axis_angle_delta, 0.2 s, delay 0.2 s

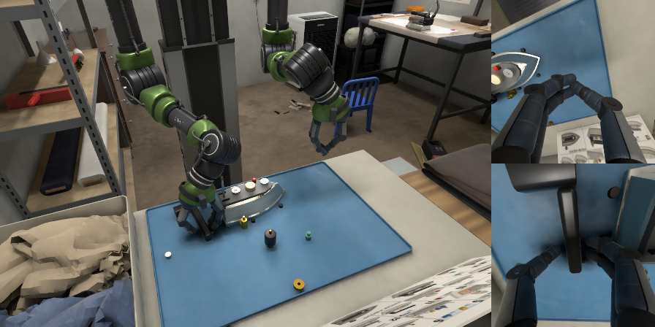R 422 -156 825, 0 -1 -100, -11 99 -1, 36, tips 0 -27 146, 12 26 147, -12 26 147. L 418 203 969, 0 0 -100, 43 90 0, 0, tips 0 3 144, 12 -4 145, -12 -3 146. Base. Camera 975 -220 1419, -76 26 -59, 36 93 -4

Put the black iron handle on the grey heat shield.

right position: 0.0 -0.1 -0.4; gripper: 3.3; thumb: 0.0 0.4 0.0; index: 0.0 -0.4 0.0; middle: 0.0 -0.4 0.0
left position: 0.0 0.0 0.0; gripper: 0.1; thumb: 0.0 -0.8 -0.4; index: 0.0 0.6 -0.2; middle: 0.0 0.7 -0.3
base: 0.0 0.0 0.0
